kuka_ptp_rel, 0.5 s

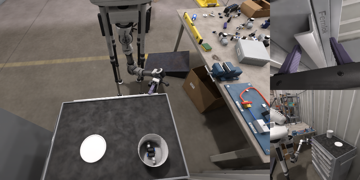R joints -90 3 47 124 97 77 143, 687 131 67, 85 -53 -1, 0 -1 100, 60. Torso joints 617. Camera 1127 2 819, -55 4 -83, 9 100 -2

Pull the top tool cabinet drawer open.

PTP_REL {A1 0.02, A2 0.04, A3 0.01, A4 -0.05, A5 -0.02, A6 -0.03, A7 0.02}
GRIP(16.4)
